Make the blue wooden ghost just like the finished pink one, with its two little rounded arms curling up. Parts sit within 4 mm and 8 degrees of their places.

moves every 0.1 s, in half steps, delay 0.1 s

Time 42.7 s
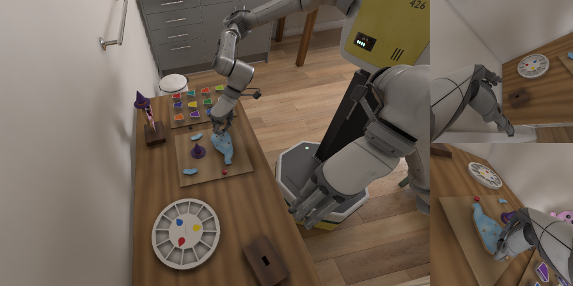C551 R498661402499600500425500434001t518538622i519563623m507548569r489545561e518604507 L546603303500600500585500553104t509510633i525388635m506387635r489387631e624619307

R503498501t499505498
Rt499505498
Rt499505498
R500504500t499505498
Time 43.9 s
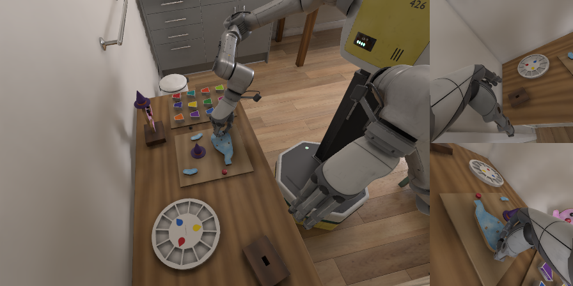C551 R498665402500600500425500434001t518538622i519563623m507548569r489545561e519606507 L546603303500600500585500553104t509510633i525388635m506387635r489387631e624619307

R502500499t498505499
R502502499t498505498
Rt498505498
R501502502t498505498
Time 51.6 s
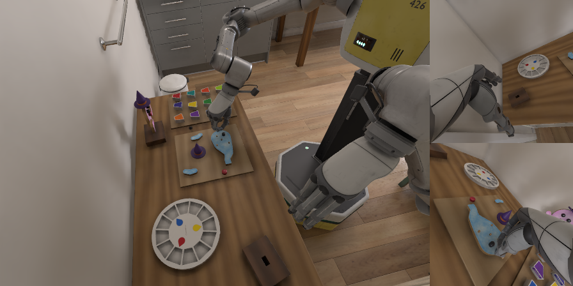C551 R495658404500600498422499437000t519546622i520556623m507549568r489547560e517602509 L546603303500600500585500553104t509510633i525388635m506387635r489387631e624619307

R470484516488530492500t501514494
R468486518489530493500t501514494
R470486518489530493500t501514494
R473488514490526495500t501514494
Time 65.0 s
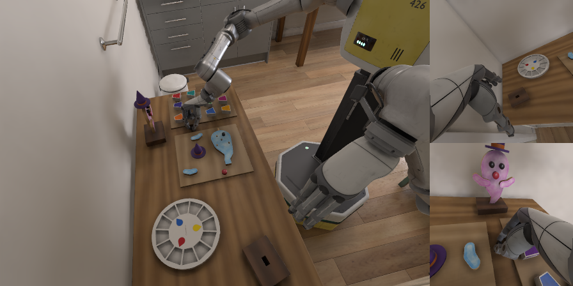C551 R463668417487592464406500534002t516536634i518561636m507547574r489544565e519604509 L546603303500600500585500553104t509510633i525388635m506387635r489387631e624619307

R500490500i501495498
R500488500
R502488499
R502488499
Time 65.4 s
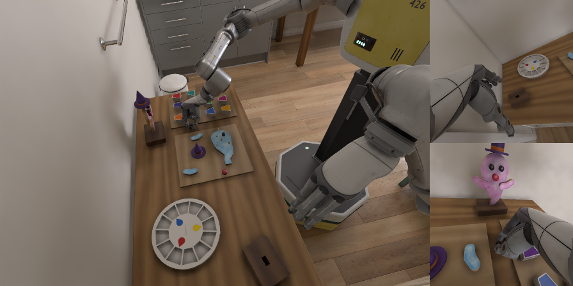C551 R463667417487592464406500534002t516535635i518561636m507547573r489544565e519604509 L546603303500600500585500553104t509510633i525388635m506387635r489387631e624619307

hold
R503494501
hold
hold
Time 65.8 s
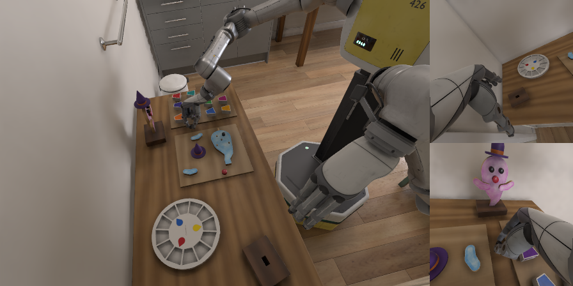C551 R463665417487592464406500534002t516535635i518561636m507547573r489544565e518603510 L546603303500600500585500553104t509510633i525388635m506387635r489387631e624619307

R506492498503498501500
R509484496506498500500
R514474492509494496500
R518472487511490496500
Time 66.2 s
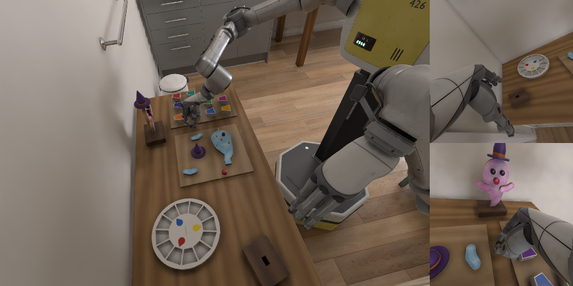C551 R464664417488593466406499533002t516535635i518561636m507547573r489544565e518602509 L546603303500600500585500553104t509510633i525388635m506387635r489387631e624619307

R522478479518486495500
R525484469522484496500
R528490466524484495500
R529492463524482495500
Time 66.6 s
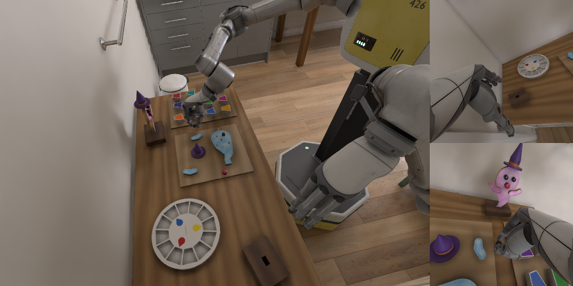C551 R468660412493597477403499523002t516535635i518561636m507547573r489544565e514599504 L546603303500600500585500553104t509510633i525388635m506387635r489387631e624619307

R527492464524482495500
R527492464524482495500
R528494466525484497500
R530494465525484497500
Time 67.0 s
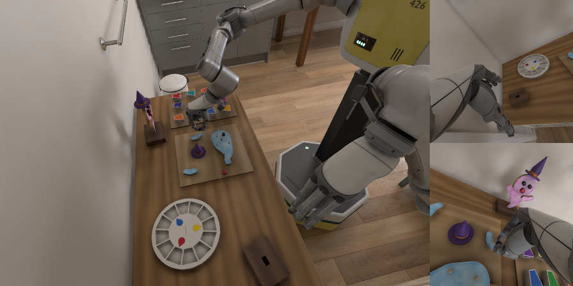C551 R474659405498600494401499510002t516535635i518561635m507547573r489544565e511597494 L546603303500600500585500553104t509510633i525388635m506387635r489387631e624619307

R525494465525484499500
R523496465526486501500
R523498464526486501500
R523496464526486501500e490474423
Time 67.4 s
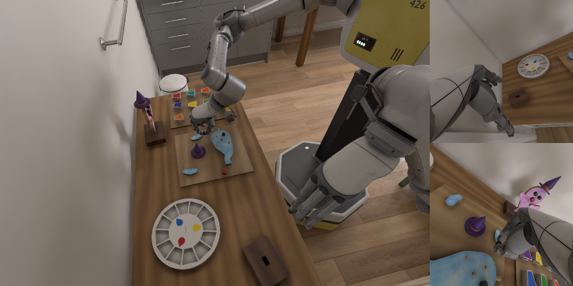C551 R479659399498599513400498499002t516535635i518561635m507547573r489544565e508595482 L546603303500600500585500553104t509510633i525388635m506387635r489387631e624619307

R521496464526486501500e489462421
R521496466526488501500e493460419
R521498466526488501500e498464417
R519498465527486503500e502466416
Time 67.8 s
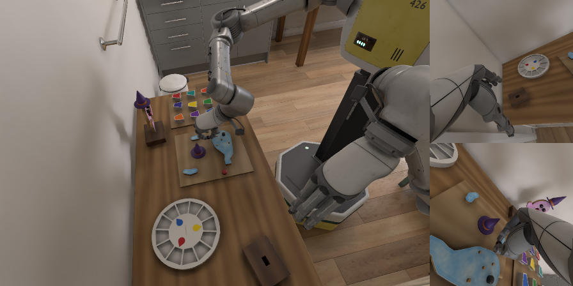C551 R483658392495595531401499489002t516536635i518561635m507547573r489544565e506588466 L546603303500600500585500553104t509510633i525388635m506387635r489387631e624619307

R513500467527488503500e509470415
R509500469527490505500e514472413
R505500468528490506500t500506498i500496499m500500501e520474413
R503502469526490507500e525478414
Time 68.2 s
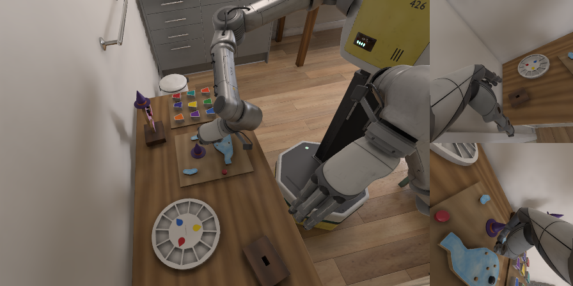C551 R485659386489587549402499481002t516536635i518561635m507547573r489544565e508581449 L546603303500600500585500553104t509510633i525388635m506387635r489387631e624619307

R503502469526490507500e532482415
R503502469526490507500e536488416
R501502470526490507500i500498499
R501498504498500501500t499497501i499502501m500500506r500499506 L501498502
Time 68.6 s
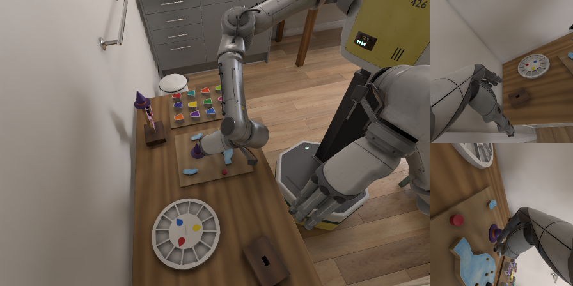C551 R485659379481574564404499474000t517541633i518557635m507547574r489544565e514576432 L546603303500600500585500553104t509510633i525388635m506387635r489387631e624618307

Rt500500501i500499501
Rt500501501
Rt500503501i500497500
Rt500503501i500498500
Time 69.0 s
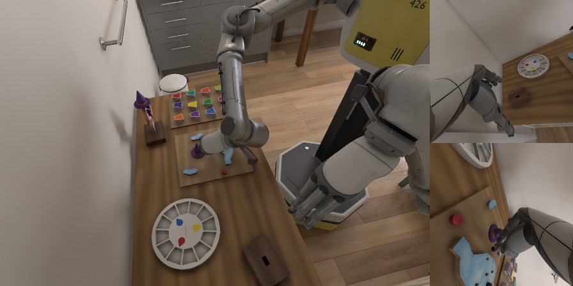C551 R485659381482576562403498474000t517541634i518556636m507547580r489543571e514576432 L546603303500600500585500553104t509510633i525388635m506387635r489387631e624619307

Rt501505500
Rt501503499i501496499
Rt501506498i501493498m500500498r500500498
Rm500500496r500500497
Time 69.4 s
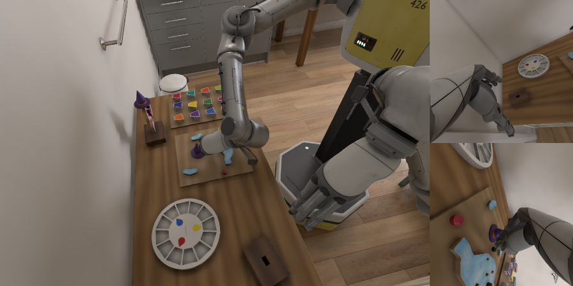C551 R485659380482576562403498474000t517543635i518556636m507547580r489543571e514576432 L546603303500600500585500553104t509510633i525388635m506387635r489387631e624619307

Ri501495498m500500497
R501498504500496500500t500500499i500502500m500499500r500500499
R502496506500490500500t499493500i499511501m500500503r500500502
R503496507502484499500t498489500i498514500m500500504r500500503
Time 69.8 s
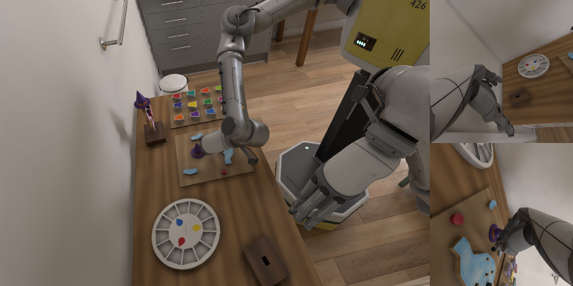C551 R485659380481576562404498472000t517542634i518557636m507547577r489543568e513576432 L546603303500600500585500553104t509510633i525388635m506387635r489387631e624619307

R504494509502480499500e491496521
R506494511500476500500
R505492513500472500500
R507494512502470499500 L501498504
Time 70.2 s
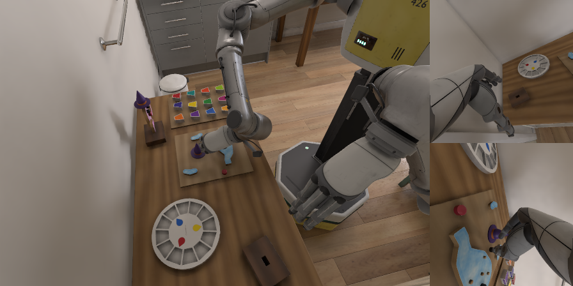C551 R485658382471576559409499458010t515532634i516569636m507547581r489543571e511573437 L546603303500600500585500553104t509510633i525388635m506387635r489387631e624618307

R504490511502472499500
R504492511500472500500
R504492511500472500500
R505494513502472499500
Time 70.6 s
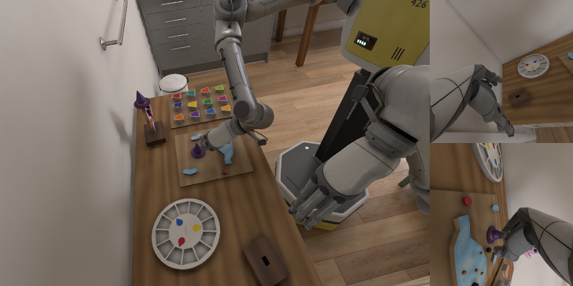C551 R485657384459575552421499439010t515532634i516569636m507547581r489543571e508569443 L546603303500600500585500553104t509510633i525388635m506387635r489387631e624618307

R505494513502470499500
R505494513500470500500
R503494514500472500500
R503494514500472500500
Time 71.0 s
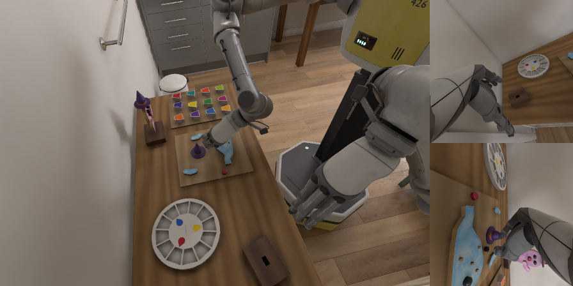C551 R486655385449575542436500423010t515532634i516569636m507547581r489543571e506564449 L546603303500600500585500553104t509510633i525388635m506387635r489387631e624618307

R502496512503470501500
R501498513501470502500
R500500511501472502500
R500500511498472501500
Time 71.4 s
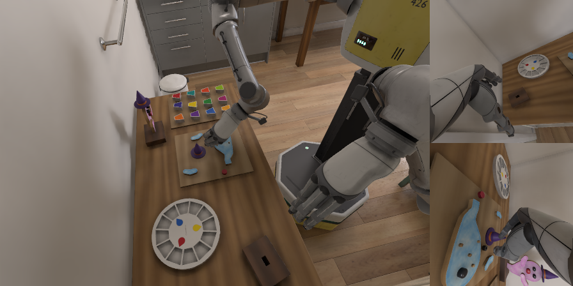C551 R485655387440574531454500411010t515532634i516569636m507547581r489543571e504561456 L546603303500600500585500553104t509510633i525388635m506387635r489387631e624618307

R498500511500472500500e494494541
R499500513501470502500 Le498500501
R499500513499472503500
R502504510498476501500
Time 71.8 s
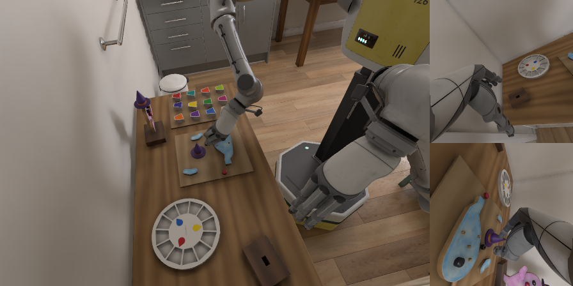C551 R485656389434573518473500404010t515532634i516569636m507547581r489543571e503558464 L546604303500600500585500553104t509510633i525388635m506387635r489387631e625617307

R506500500499478498500e499552571
R502502506500478500500e508612617
R489498517500476504500e514598615 Le496502501
R486498520498472505500
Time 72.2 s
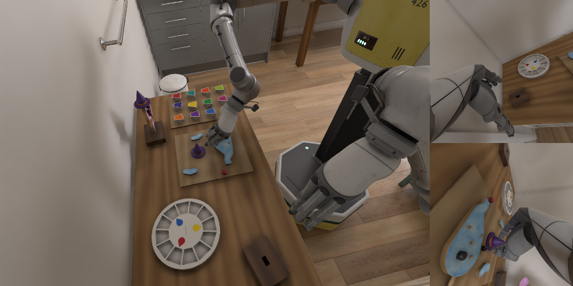C551 R485656389432573508489500401010t515532634i516569636m507547581r489543571e503569480 L546603303500600500585500553104t509510633i525388635m506387635r489387631e625618306

R494502513499470503500e507504547
R497502510499470503500
R497502510499472503500
R495504510500472500500
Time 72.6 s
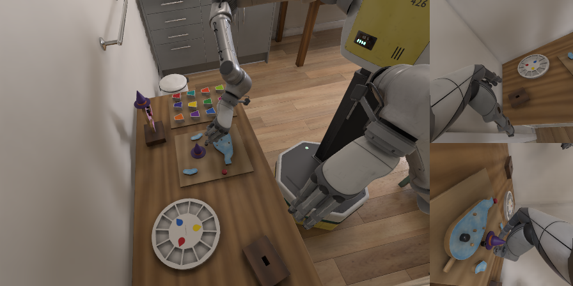C551 R483656391430571492511500401010t515532634i516569636m507547581r489543571e504573492 L546603303500600500585500553104t509510633i525388635m506387635r489387631e624618307

R497506508500470500500
R497510508500470500500
R496514506500470500500
R497514503499472498500
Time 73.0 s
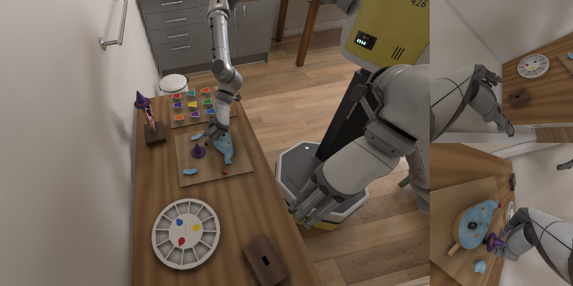C551 R482658392433571478532500405010t515532634i516569636m507547581r489543571e505568495 L546603303500600500585500553104t509510633i525388635m506387635r489387631e624618307

R497512503499476498500
R499508503500480500500
R499506503500486500500
R501504502500492500500
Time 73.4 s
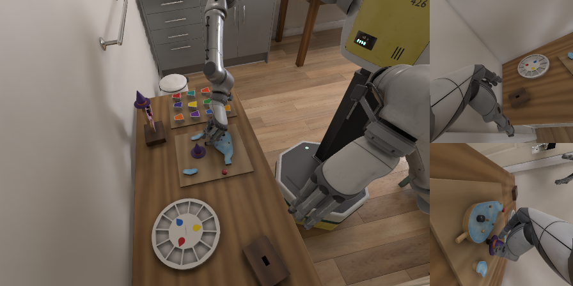C551 R481661392438571467547500412010t515532634i516569636m507547581r489543571e504565495 L546603303500600500585500553104t509510633i525388635m506387635r489387631e624618307

R501500502500496500500
hold
hold
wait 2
R500502500
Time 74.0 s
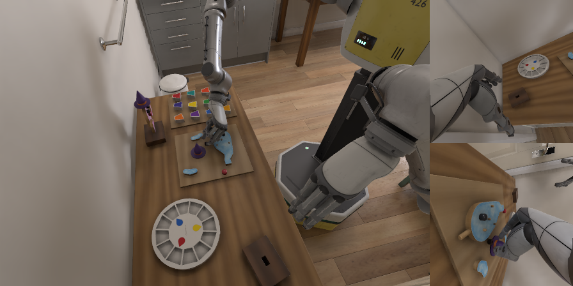C551 R481661392439571465550500413010t515532634i516569636m507547581r489543571e504565494 L546603303500600500585500553104t509510633i525388635m506387635r489387631e624618307

R498504501
R499506503
R501508504
R503508501
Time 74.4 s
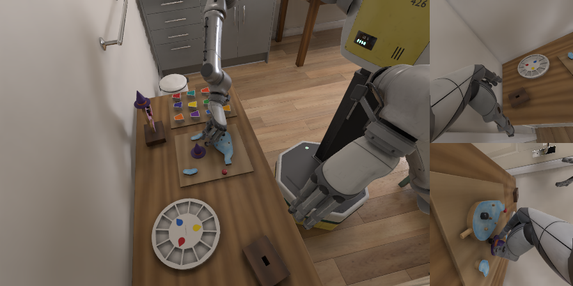C551 R481663392439571465549500413010t515532634i516569636m507547581r489543571e504566494 L546603303500600500585500553104t509510633i525388635m506387635r489387631e624618307

R503508501
R503508501
R503508501
R504506500
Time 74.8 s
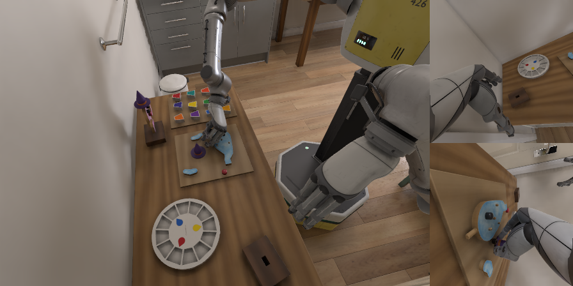C551 R481665393439571465549500413010t515532634i516569636m507547581r489543571e504568494 L546603303500600500585500553104t509510633i525388635m506387635r489387631e624618307

R504504500
R503504501
hold
R503502501
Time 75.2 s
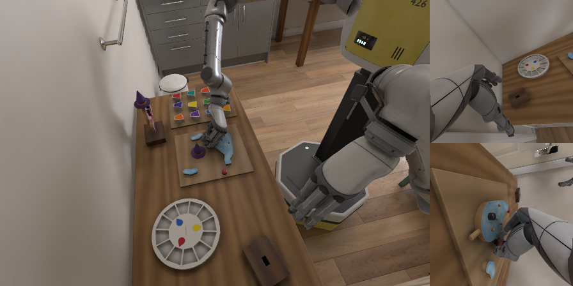C551 R481666393439571465549500413010t515532634i516569636m507547581r489543571e505569494 L546603303500600500585500553104t509510633i525388635m506387635r489387631e624618307

R503502501
R502502499
R500502500
hold
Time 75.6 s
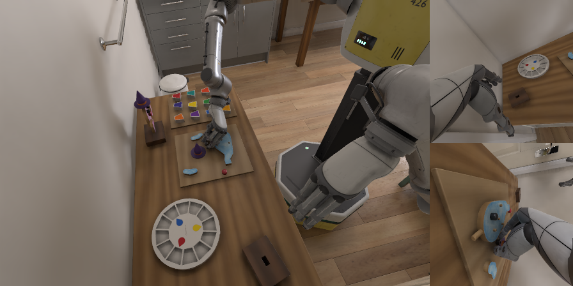C551 R481667393439571465550500413010t515532634i516569635m507547581r489543571e505570495 L546603303500600500585500553104t509510633i525388635m506387635r489387631e624618307

R501498502
hold
hold
R502498499
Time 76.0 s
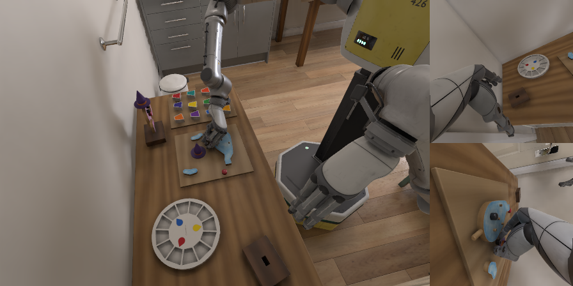C551 R481667393439571465549500413010t515532634i516569635m507547581r489543571e505570495 L546603303500600500585500553104t509510633i525388635m506387635r489387631e624618307

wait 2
R500498500t500504500i500497500
R498496501t501506500i501495500
Ri501495500
Rt501505500i501495500
Rt501505500i500495500
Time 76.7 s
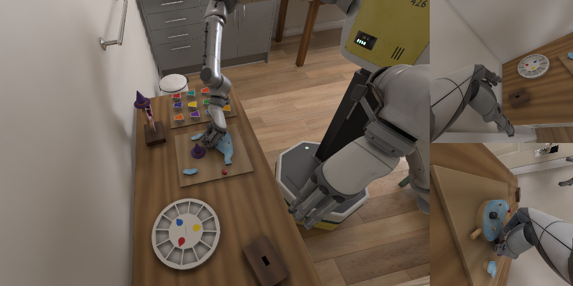C551 R480667393439571465549500413003t516537634i517565636m507547581r489543571e505570494 L546603303500600500585500553104t509510633i525388635m506387635r489387631e624618307

Rt500502499i500497499
Rt501505498i501495498m500500497r500500498
Rt500505498r500500497
Rt501507498i501494498m500500496r500500497
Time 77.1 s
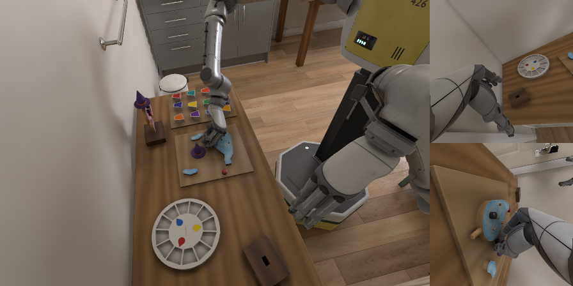C551 R480667393439571465549500413001t516538634i517563636m507547580r489543571e505570494 L546603303500600500585500553104t509510633i525388635m506387635r489387631e624618307

Rt501506499m500500497r500500497
Rt500506499m500500497r500501497
Rm500500497
hold
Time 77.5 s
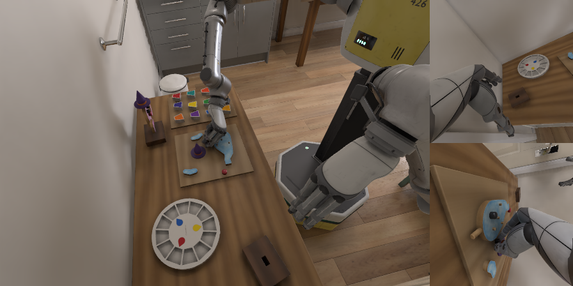C551 R480667393439571465549500413001t516538635i517563635m507547575r489544566e505570494 L546603303500600500585500553104t509510633i525388635m506387635r489387631e624618307

hold
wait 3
Rt500503499i500497499
Rt500499500i500499500
Ri500501500
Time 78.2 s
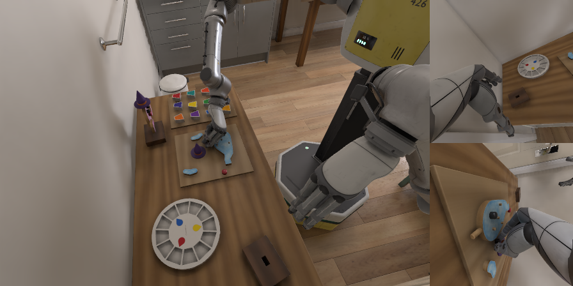C551 R480667393439571465549500413001t516538635i517563635m507547573r489544565e505570494 L546603303500600500585500553104t509510633i525388635m506387635r489387631e624618307

hold
Rt500499500i500501500
Ri500502500
Rt500497500i500503500
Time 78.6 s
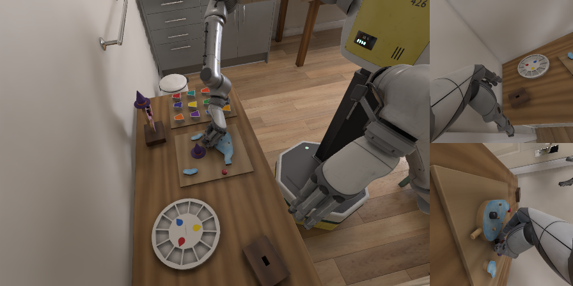C551 R480667393439571465549500413003t516536635i517564635m507547573r489544565e505570494 L546603303500600500585500553104t509510633i525388635m506387635r489387631e624618307

Rm500500501r500500501
Rm500500502r500499503
Ri499500500m500501503r500499504
Rt500500499m500500502r500499504
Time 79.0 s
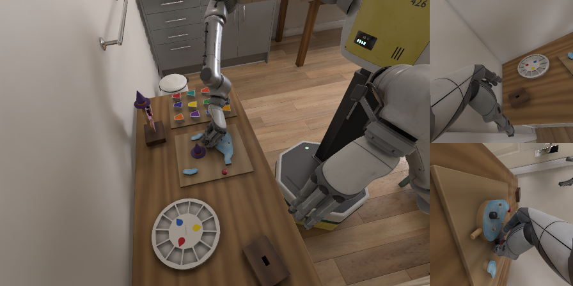C551 R480667393439571465549500413007t516533635i517567635m507547574r489544567e505570494 L546603303500600500585500553104t509510633i525388635m506387635r489387631e624618307

Rm499500502
R503498501m499500502
R505498502m500500502r500500501
Rm500500502
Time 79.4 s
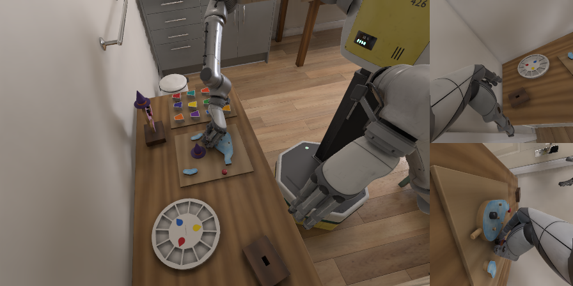C551 R481667393439571465549500413007t516533634i517567635m507547578r489543571e505570494 L546603303500600500585500553104t509510633i525388635m506387635r489387631e624618307

Rm500500502
hold
Rm500500501
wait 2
Rt500502500i500497500
Rt501504500i501495500
R502498499i501495500
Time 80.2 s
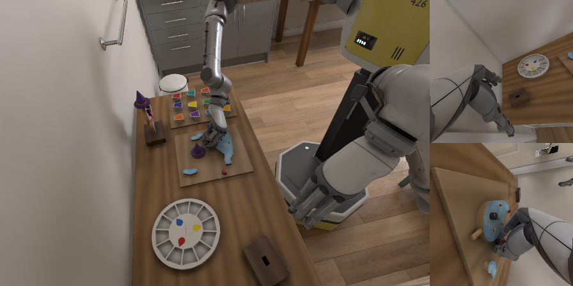C551 R481667393439571465549500413005t516534634i517565636m507547580r489543571e505570495 L546603303500600500585500553104t509510633i525388635m506387635r489387631e624618307

Rt501504500i501495500
Rt500501500i500497499
Rt500504499i500495498m500500497r500501498
Rr500500497
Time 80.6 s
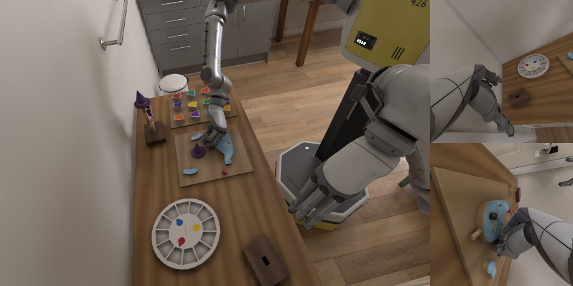C551 R481667393439571465549500413003t516536635i517562636m507547580r489543571e505570495 L546603303500600500585500553104t509510633i525388635m506387635r489387631e624618307

Rt501507499i501495499m500500496r500500497
Rm500500497r500500497
Rt501506498m500500497r500500497
hold
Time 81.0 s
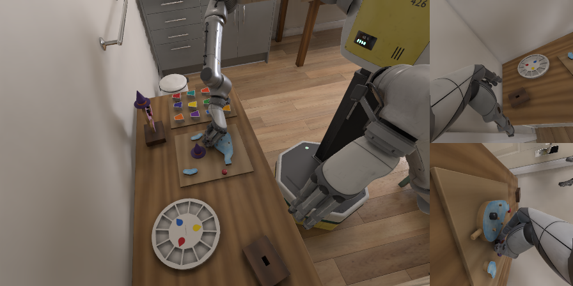C551 R481667393439571465549500413002t516537635i517562636m507548575r489544567e505570495 L546603303500600500585500553104t509510633i525388635m506387635r489387631e624618307

Ri501494498m500500498r500501498
hold
hold
hold
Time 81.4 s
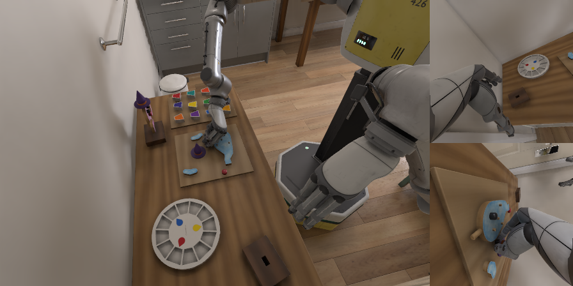C551 R481667393439571465549500413002t516537634i517562636m507548573r489545565e505570495 L546603303500600500585500553104t509510633i525388635m506387635r489387631e624618307

hold
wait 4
R504490499
R505480496
R507472491502502495500
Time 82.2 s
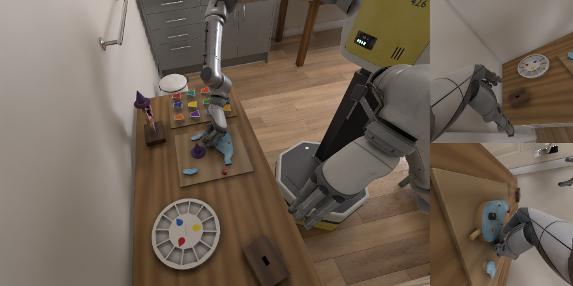C551 R481665393439571465549500413002t516537634i518562636m507548573r489545565e505570495 L546603303500600500585500553104t509510633i525388635m506387635r489387631e624618307

R513472484505504490500
R520478469508506482500
R525488458512510474500
R525494454515512471500
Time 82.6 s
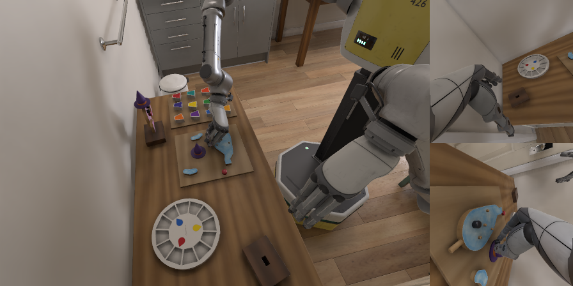C551 R484661388445578470546499411002t516537634i518562636m507548573r489545565e503561488 L546603303500600500585500553104t509510633i525388635m506387635r489387631e624618307

R526494456515512471500
R524494457515512471500
R521494460513512472500
R516494464510512470500
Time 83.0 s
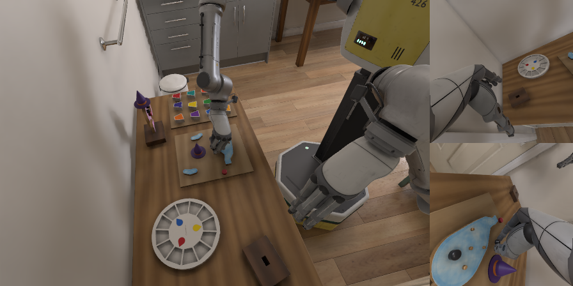C551 R489661379461590482538499408002t516537634i518562636m507548573r489545565e503547464 L546603303500600500585500553104t509510633i525388635m506387635r489387631e624618307

R515496466508514469500
R516496468508514469500
R516498470508512469500
R514498469508512469500
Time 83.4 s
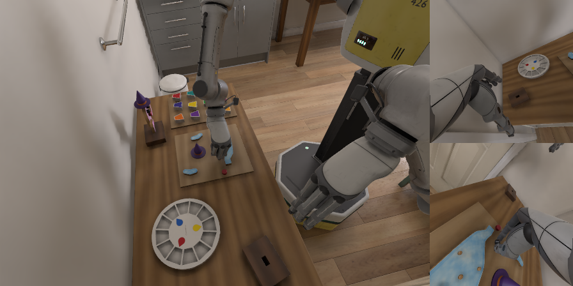C551 R493661372480598491529497404002t516537634i518562636m507548573r489545565e510539442 L546603303500600500585500553104t509510633i525388635m506387635r489387631e624618307

R513498467508512469500
R513496467506512472500e524520444
R514496469506512472500
R515498471506514470500e512534470
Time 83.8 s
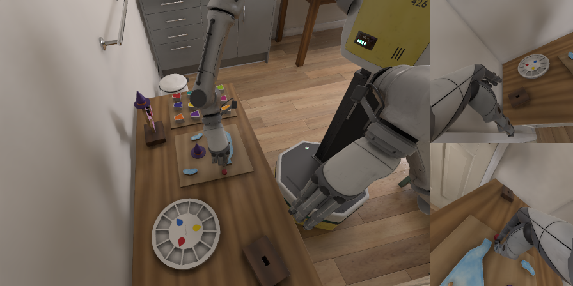C551 R497661365502600497519496402002t516537634i518562636m507548573r489545565e516539428 L546603303500600500585500553104t509510633i525388635m506387635r489387631e624618307

R514500469506514470500
R513500472506514470500
R515498471506512470500e507544478
R516500470505512468500
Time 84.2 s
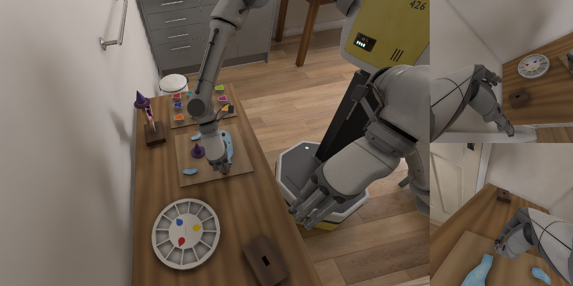C551 R500661359524597501509498400002t516537634i518562636m507548573r489545565e519545422 L546603303500600500585500553104t509510633i525388635m506387635r489387631e624619306

R514502469503512469500
R514504465501514470500
R516504462499514470500
R517504461497512469500
